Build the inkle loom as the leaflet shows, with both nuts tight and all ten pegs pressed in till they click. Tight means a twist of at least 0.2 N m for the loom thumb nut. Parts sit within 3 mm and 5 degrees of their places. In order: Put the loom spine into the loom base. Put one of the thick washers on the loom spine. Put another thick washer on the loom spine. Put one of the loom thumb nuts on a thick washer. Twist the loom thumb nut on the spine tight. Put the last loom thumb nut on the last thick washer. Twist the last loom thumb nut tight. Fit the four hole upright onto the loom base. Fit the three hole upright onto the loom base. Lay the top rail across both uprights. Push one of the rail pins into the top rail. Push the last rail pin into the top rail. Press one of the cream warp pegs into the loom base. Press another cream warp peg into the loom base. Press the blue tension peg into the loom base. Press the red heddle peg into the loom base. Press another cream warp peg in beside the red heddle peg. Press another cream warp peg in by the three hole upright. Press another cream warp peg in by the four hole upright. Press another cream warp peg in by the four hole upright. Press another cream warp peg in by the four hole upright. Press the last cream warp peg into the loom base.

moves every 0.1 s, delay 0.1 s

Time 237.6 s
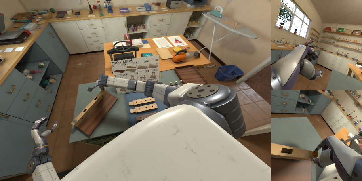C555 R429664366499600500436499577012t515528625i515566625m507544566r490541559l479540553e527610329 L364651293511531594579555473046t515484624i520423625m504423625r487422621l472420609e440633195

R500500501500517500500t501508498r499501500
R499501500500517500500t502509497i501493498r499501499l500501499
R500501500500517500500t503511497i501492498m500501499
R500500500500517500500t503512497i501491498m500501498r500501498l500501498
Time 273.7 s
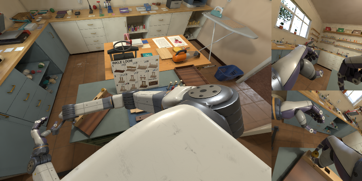C555 R391660298497600499405498530010t515529624i515565625m507545563r490542556l478542550e497608312 L364651293511531594579555473046t515484624i520423625m504423625r487422621l472420609e440633196

Re499495506
R500502502
R500500500
R500500501
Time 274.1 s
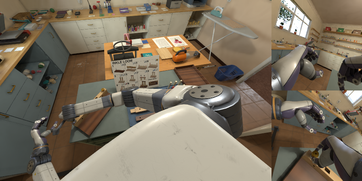C555 R391660298497600499405498530010t515530624i515565625m507545563r490542556l478542550e496606314 L364651293511531594579555473046t515484624i520423625m504423625r487422621l472420609e440633196

hold
hold
hold
hold
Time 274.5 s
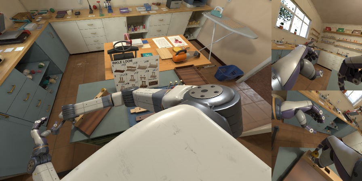C555 R391660298497600499405498530010t515529624i515565625m507545563r490542556l478542550e496606314 L364651293511531594579555473046t515484624i520423625m504423625r487422621l472420609e440633196

hold
R500500501499500501500
R501499501
R501499501499500501500e501496506
R501499499e499493507
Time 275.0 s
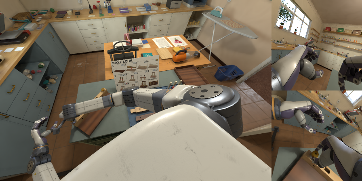C555 R392660298497600498405497530010t515529624i515565625m507545563r490542556l478542550e497606315 L364651293511531594579555473046t515484624i520423625m504423625r487422621l472420609e441633196

R500500499e498493506
R499501498e497494504
R500501499e497494505
R501500500e498494505
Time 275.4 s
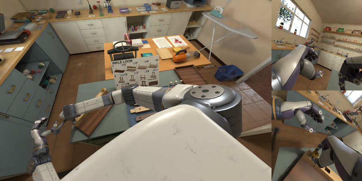C555 R392660298496600498405497530010t515529624i515565625m507545563r490542556l478542550e496604317 L364651293511531594579555473046t515484624i520423625m504423625r487422621l472420609e441633196

Re499494506
R501500501
R500500501t500510498r500501500e498493505
R500500502e497493505
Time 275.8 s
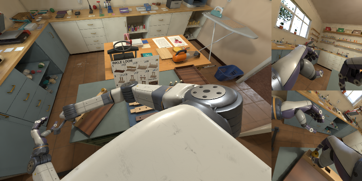C555 R392660298496600498405497530010t515529624i515565625m507545563r490542556l478542550e496601319 L364651293511531594579555473046t515484624i520423625m504423625r487422621l472420609e441633195

R499501502e497495503
R499501501
R498500499
hold
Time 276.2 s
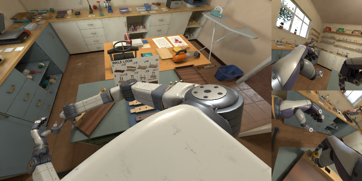C555 R392661298496600498405497530011t515529624i515565625m507545563r490543556l478542550e495599320 L364651293511531594579555473046t515484624i520423625m504423625r487422621l472420609e441633195

R499501499
R500501499
R501503500
R501505501
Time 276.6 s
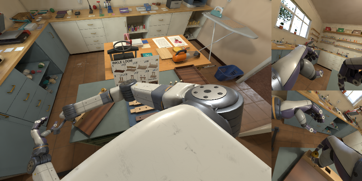C555 R391661298496600498405497530011t515529625i515564625m507545563r490543556l478542550e494600320 L364651293511531594579555473046t515484624i520423625m504423625r487422621l472420609e440633195

R501507501
R500505500
R500503500
hold
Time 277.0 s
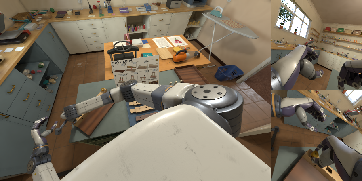C555 R392663298496600498405497530010t515529624i515564625m507545563r490543556l478542550e495600319 L364651293511531594579555473046t515484624i520423625m504423625r487422621l472420609e441633195

hold
Rt501509498m500500501r500500501l500500501
Rt500499500i500501500m500500502
Rt499495500i500505500m500500503r500499502l500499502
Rt495496500i504504500r500499502
Rt489500500i510500500m500500502r500499502l501499502
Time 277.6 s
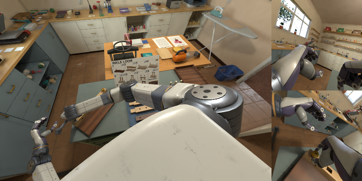C555 R392663298496600498405497530013t515528625i515566625m507545564r490543557l478542552e495600319 L364651293511531594579555473046t515484624i520423625m504423625r487422621l472420609e440633196

Rt485505500i514495500m500500502r500500502
Rt487507500i513493500r500500502
Rt495508500i506492500m500500502l500500501
Rt504510499i498491498l500500501
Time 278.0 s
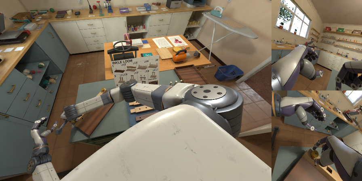C555 R392663298496600498405497530011t500529625i529564625m507545567r490542560l479541553e495600319 L364651293511531594579555473046t515484624i520423625m504423625r487422621l472420609e441633195

Rt509512499i493488497r500500501
Rt510508499i494491497
Rt509506500i495492498l500500501
Rt510506499i495493497m500500501r500500501
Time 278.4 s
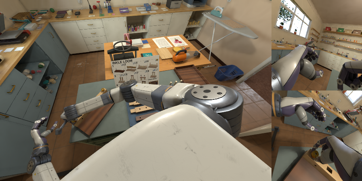C555 R392663298496600498405497530001t502536625i528559625m507545568r490542561l478541554e495600319 L364651293511531594579555473046t515484624i520423625m504423625r487422621l472420609e441633195

Rt510506499i494493497
Rt511507498i494493497
Rt512508497i494492496
Ri494491496
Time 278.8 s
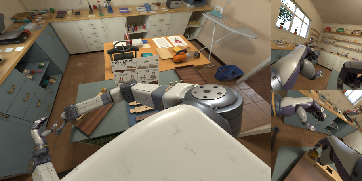C555 R392663298496600498405497530006t505532625i524562626m507545569r490542562l478541555e495600319 L364651293511531594579555473046t515484624i520423625m504423625r487422621l472420609e441633195

Rt511510497i495491497
Rt509511497i496490497
Rt504500500i497501500
R500500500t502497500i498503500
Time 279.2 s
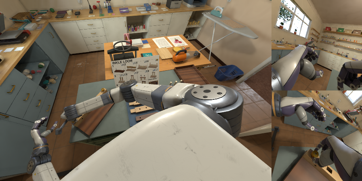C555 R392663298496600498405497530010t513529625i517564625m507545569r490542562l478541555e495600319 L364651293511531594579555473046t515484624i520423625m504423625r487422621l472420609e441633195

Rt501496500i499505500
Rt498497500i502503500
Rt493500500i508501500
Rt487504500i513496500
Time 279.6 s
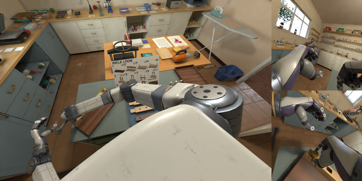C555 R392663298496600498405497530016t514526625i515568625m507545569r490542562l478541555e495600319 L364651293511531594579555473046t515484624i520423625m504423625r487422621l472420609e441633195

Rt486507500i514493500
Rt491508499i508492499
Rt500510499i501491499
Rt507512499i495489498
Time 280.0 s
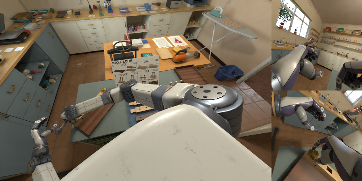C555 R392663298496600498405497530008t499530625i531562625m507545569r490542562l478541555e495600319 L364651293511531594579555473046t515484624i520423625m504423625r487422621l472420609e441633195

Rt509511499i493489497
Rt510506500i495492498
Rt510506499i495493497
Rt511506499i495493497
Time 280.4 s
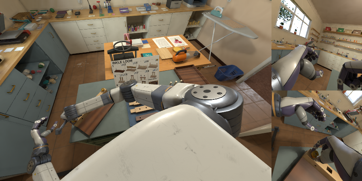C555 R392663298496600498405497530001t501536625i528559625m507545569r490542562l478541555e495600319 L364651293511531594579555473046t515484624i520423625m504423625r487422621l472420609e441633195

Rt511506498i494493496
Rt512507498i494492497
Rt512508497i494492496
Rt512510497i494491497
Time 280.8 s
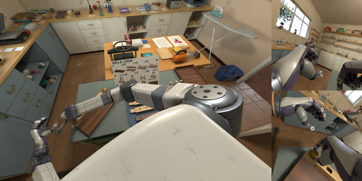C555 R392663298496600498405497530007t506532625i524562625m507545569r490542562l478541555e495600319 L364651293511531594579555473046t515484624i520423625m504423625r487422621l472420609e441633195

Rt511511497i495490497
hold
Rt503499500i497502500
Rt502496500i499504500
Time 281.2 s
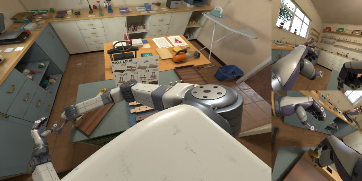C555 R392663298496600498405497530011t513529625i517564626m507545569r490542562l478541555e495600319 L364651293511531594579555473046t515484624i520423625m504423625r487422621l472420609e441633195

Rt500496500i500504500
Rt495498500i505502500
Rt488502500i511498500
Rt485506499i514494499
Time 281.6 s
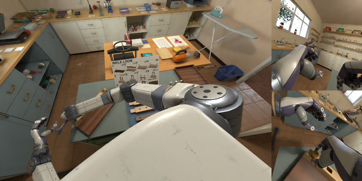C555 R392663298496600498405497530017t514525625i516568626m507545569r490542562l478541555e495600319 L364651293511531594579555473046t515484624i520423625m504423625r487422621l472420609e441633196

Rt489508499i511493499
Rt497509499i504492499
Rt504511500i497490499
Rt509512499i494489497
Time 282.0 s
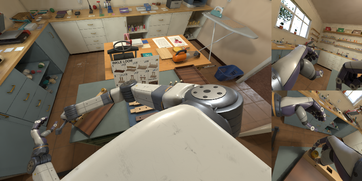C555 R392663298496600498405497530006t499532624i531561625m507545569r490542562l478541555e495600319 L364651293511531594579555473046t515484624i520423625m504423625r487422621l472420609e441633195

Rt510507500i494491498
Ri495492497
Rt511506499i495492497
Rt511506499i494492497
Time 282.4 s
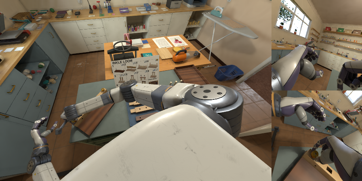C555 R392663298496600498405497530003t502535625i528560626m507545569r490542562l478541555e495600319 L364651293511531594579555473046t515484624i520423625m504423625r487422621l472420609e441633195

Rt512507498i493492496
Rt512508497i493491496
Rt512509497i494490496
Rt511510497i495489497
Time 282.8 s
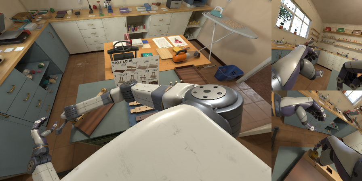C555 R392663298496600498405497530008t507531625i522564625m507545569r490542562l478541555e495600319 L364651293511531594579555473046t515484624i520423625m504423625r487422621l472420609e441633195

Rt509511497i497489497
Rt504500500i498500500
Rt501497500i499503500
Rt500495500i500504500
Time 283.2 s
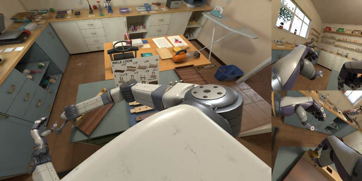C555 R392663298496600498405497530011t515529625i515565626m507545569r490542562l478541555e495600319 L364651293511531594579555473046t515484624i520423625m504423625r487422621l472420609e440633195

Rt497497499i503503499
Rt491500500i509500500
Rt486505500i513496500
Rt486507500i513493500
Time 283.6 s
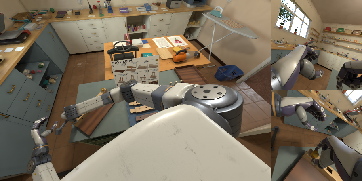C555 R392663298496600498405497530017t511525624i519568625m507545569r490542562l478541555e495601319 L364651293511531594579555473046t515484624i520423625m504423625r487422621l472420609e441633195

Rt493508499i507492499
Rt502510499i500491498
Rt508512499i494489497
Rt509511499i494489497
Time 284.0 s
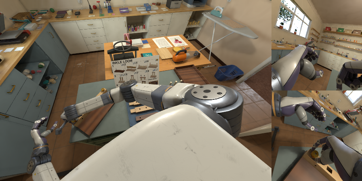C555 R392663298496600498405497530004t500534624i530560625m507545569r490542562l478541555e495600319 L364651293511531594579555473046t515484624i520423625m504423625r487422621l472420609e441633195

Rt509506500i495492498
Rt510506500i495493498
Rt511506499
Rt511506498i494493497
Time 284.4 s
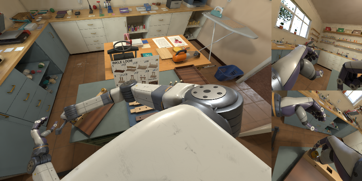C555 R392663298496600498405497530002t502535625i528559625m507545569r490542562l478541555e495600319 L364651293511531594579555473046t515484624i520423625m504423625r487422621l472420609e441633195

Rt512507497i494492496
Ri493492496
Rt511510497i494491497
Ri495490497
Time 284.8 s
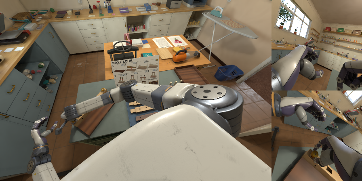C555 R392663298496600498405497530008t509530625i521563625m507545569r490542562l478541555e495600319 L364651293511531594579555473046t515484624i520423625m504423625r487422621l472420609e441633195

Rt508512497
Rt502498500i498502500
Rt501495500i500505500
Rt499496500i502505500
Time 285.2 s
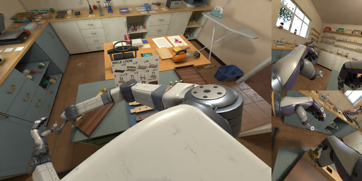C555 R392663298496600498405497530011t515529625i515565625m507545569r490542562l478541555e495600319 L364651293511531594579555473046t515484624i520423625m504423625r487422621l472420609e440633195

Rt494498500i507502500
Rt488503500i512497500
Rt485507500i514493500
Rt489508499i509492499
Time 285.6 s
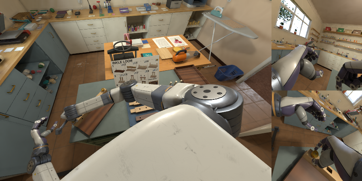C555 R392663298496600498405497530016t509525625i522568625m507545569r490542562l478541555e495600319 L364651293511531594579555473046t515484624i520423625m504423625r487422621l472420609e441633195

Rt498509499i502492499
Rt506511499i496490498
Rt510512499i494489497
Rt510507500i495492498
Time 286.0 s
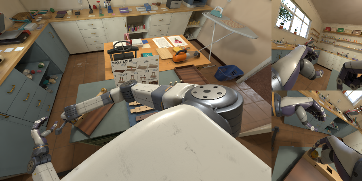C555 R392663298496600498405497530003t500534625i530560625m507545569r490542562l478541555e495600319 L364651293511531594579555473046t515484624i520423625m504423625r487422621l472420609e441633195

Ri495492497
Rt510506499i494493497
R500501500t511506498i494493497
Rt511507498i493492497
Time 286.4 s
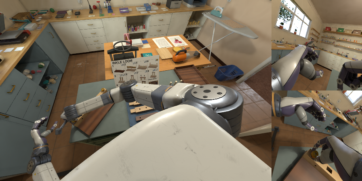C555 R392663298496600498405497530003t503535625i527560625m507545569r490542562l478541555e495600319 L364651293511531594579555473046t515484624i520423625m504423625r487422621l472420609e440633195

Rt512508497i494492496
Rt512509497i494491497
Rt511511497i495490497
Rt510512497i497490497
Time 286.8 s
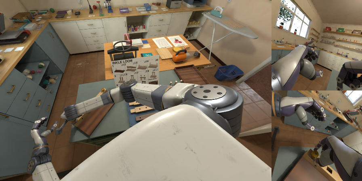C555 R392663298496600498405497530010t509530625i520563625m507545569r490542562l478541555e495600319 L364651293511531594579555473046t515484624i520423625m504423625r487422621l472420609e441633195

Rt504500500i498501500
Rt502497500i499504500
Rt500496500i500505500
Rt496498499i504503499
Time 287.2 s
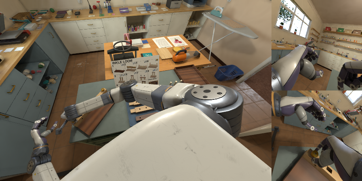C555 R392663298496600498405497530013t514527625i515566626m507545569r490542562l478541555e495601319 L364651293511531594579555473046t515484624i520423625m504423625r487422621l472420609e440633195

Rt490501500i510499500
Rt486505500i514495500
Rt487507500i512493500
Rt494509499i505492499
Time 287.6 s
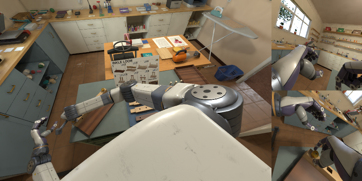C555 R392663298496600498405497530015t505526625i525567625m507545569r490542562l478541555e495601319 L364651293511531594579555473046t515484624i520423625m504423625r487422621l472420609e441633195

Rt503511499i498490498
Rt509512499i494488498
Rt511507500i494491498
hold
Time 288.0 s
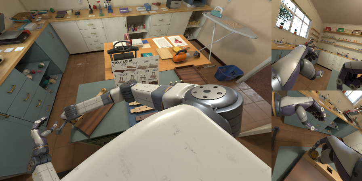C555 R392663298496600498405497530002t501535625i529559625m507545569r490542562l478541555e495601319 L364651293511531594579555473046t515484624i520423625m504423625r487422621l472420609e441633195

Rt510506499i495492497
Rt511507498i495492496
Rt512507498i494492496
Rt512508497i493492496
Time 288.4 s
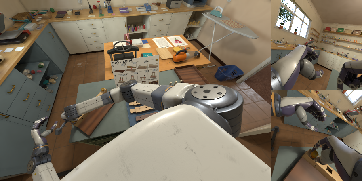C555 R392663298496600498405497530005t503533625i527561626m507545569r490542562l478541555e495600319 L364651293511531594579555473046t515484624i520423625m504423625r487422621l472420609e441633195

Rt512509498i493491497
Rt511510497i494490497
Rt510511497
Rt505499500i497500500
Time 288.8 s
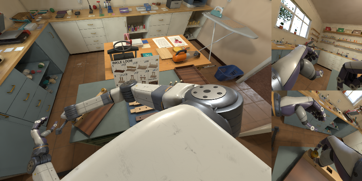C555 R392663298496600498405497530010t510530625i518564626m507545569r490542562l478541555e495600319 L364651293511531594579555473046t515484624i520423625m504423625r487422621l472420609e441633195

Rt503497500i499502500
Rt502495500i500504500
Rt499497500i502503500
Rt493500500i508501500
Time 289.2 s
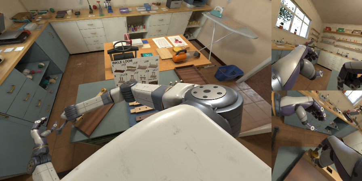C555 R392663298496600498405497530014t514526625i515567626m507545569r490542562l478541555e495601319 L364651293511531594579555473046t515484624i520423625m504423625r487422621l472420609e441633195

Rt487504500i513497500
Rt486507499i514493499
Rt491508499i508492499
Rt500509500i501491499
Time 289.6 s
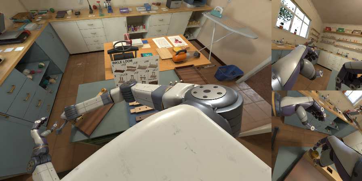C555 R392663298496600498405497530012t503528625i528566626m507545569r490542562l478541555e495601319 L364651293511531594579555473046t515484624i520423625m504423625r487422621l472420609e441633195

Rt507511500i495489498
Rt509511499i493489497
Rt510507499i494492497
Ri494492497
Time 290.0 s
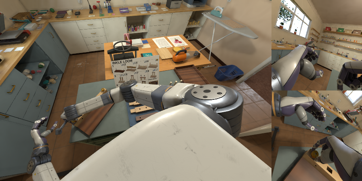C555 R392663298496600498405497530002t501535625i529559625m507545569r490542562l478541555e495601319 L364651293511531594579555473046t515484624i520423625m504423625r487422621l472420609e441633195

Rt511506499
Rt511507498i494492496
Rt511508498i494492497
Rt511509497i493491496
